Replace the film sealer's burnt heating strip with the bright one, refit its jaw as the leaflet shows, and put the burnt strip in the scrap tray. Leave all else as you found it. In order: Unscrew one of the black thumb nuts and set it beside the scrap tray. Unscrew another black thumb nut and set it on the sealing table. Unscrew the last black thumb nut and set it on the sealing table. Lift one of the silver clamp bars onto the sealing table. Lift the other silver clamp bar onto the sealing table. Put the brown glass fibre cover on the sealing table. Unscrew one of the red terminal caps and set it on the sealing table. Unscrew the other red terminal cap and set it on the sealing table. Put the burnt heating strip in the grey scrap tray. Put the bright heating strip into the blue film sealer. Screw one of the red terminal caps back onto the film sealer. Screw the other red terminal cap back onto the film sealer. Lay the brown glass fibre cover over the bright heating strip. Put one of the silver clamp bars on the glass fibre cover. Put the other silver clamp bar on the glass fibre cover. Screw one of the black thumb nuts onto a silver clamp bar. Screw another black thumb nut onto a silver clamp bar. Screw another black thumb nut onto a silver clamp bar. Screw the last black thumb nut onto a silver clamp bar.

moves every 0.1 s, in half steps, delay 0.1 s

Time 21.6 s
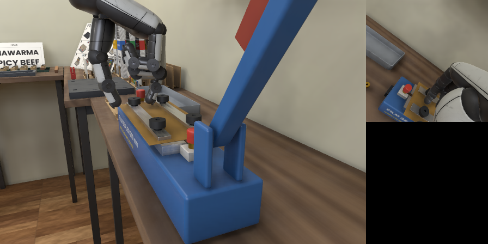C517 R477518372505600494592498539024t521535677i521599678m509562605r486557594l470555584e350458327

hold
hold
hold
Ri500500501
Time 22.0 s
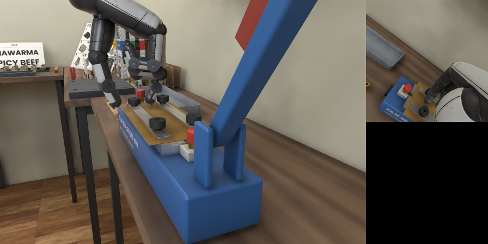C517 R477518372505600494592498539023t521535677i521598677m509562605r486557594l470555584e350461327

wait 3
Rt500505500i500494500
R500500500
Rt500505500i500494500
Rt500504500i500494500
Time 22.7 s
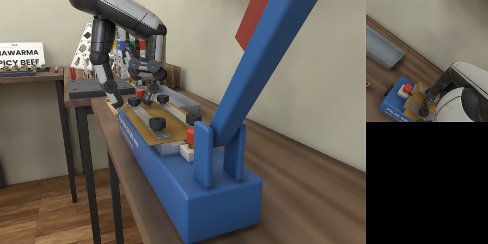C517 R477518372505600494592498539016t521540677i522593678m509562605r486557594l470555584e350461327

Rt500504500i500494500
Rt500504500i501493500
Rt500504500i500498499
Rt500504500i500499499
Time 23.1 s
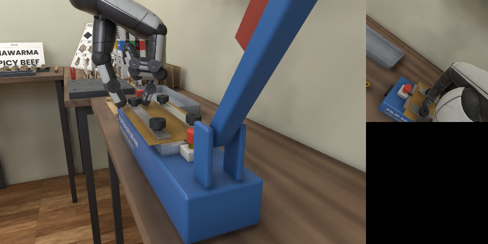C517 R477518372505600494592498539009t521545677i522588679m509562605r486557594l470555584e350461327

Rt500504500
Rt500501500
Rt500503499i501495499m500500499r500500499
Rt500506498i501491498m500500496r500501496l500501497
Rt501509497i502488497m500499495r500500496l501500496
Rm500500495r500500496l501501496
